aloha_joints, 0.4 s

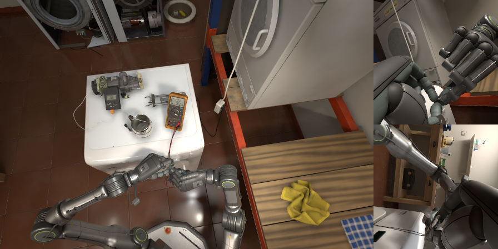R joints 106 -3 61 104 -88 -88, 460 282 46, 4 89 -46, -97 15 20, 0, tips 19 46 147, 19 66 149, 8 54 75, -12 51 67, -26 49 60. L joints 35 137 119 134 -25 32, 467 304 33, 49 -43 -76, -81 9 -58, 0, tips 22 -43 129, 22 -65 129, 8 -52 80, -12 -49 71, -25 -48 64. Torso joints 81. Camera 372 153 965, 31 22 -93, 59 -81 1
[0.612, 2.391, 2.073, 2.336, -0.444, 0.556, 0.00, 0.022, -0.043, 0.129, 0.022, -0.065, 0.129, 0.008, -0.052, 0.080, -0.012, -0.049, 0.071, -0.025, -0.048, 0.064, 1.847, -0.056, 1.066, 1.821, -1.538, -1.532, 0.00, 0.019, 0.046, 0.147, 0.019, 0.066, 0.149, 0.008, 0.054, 0.075, -0.012, 0.051, 0.067, -0.026, 0.049, 0.060, 0.081]

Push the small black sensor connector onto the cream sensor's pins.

[0.612, 2.389, 2.072, 2.337, -0.446, 0.555, 0.00, 0.022, -0.046, 0.127, 0.022, -0.063, 0.128, 0.008, -0.052, 0.078, -0.013, -0.050, 0.069, -0.025, -0.048, 0.062, 1.847, -0.054, 1.068, 1.822, -1.539, -1.531, 0.00, 0.023, 0.082, 0.130, 0.027, 0.030, 0.128, 0.008, 0.053, 0.075, -0.012, 0.052, 0.066, -0.026, 0.049, 0.060, 0.081]
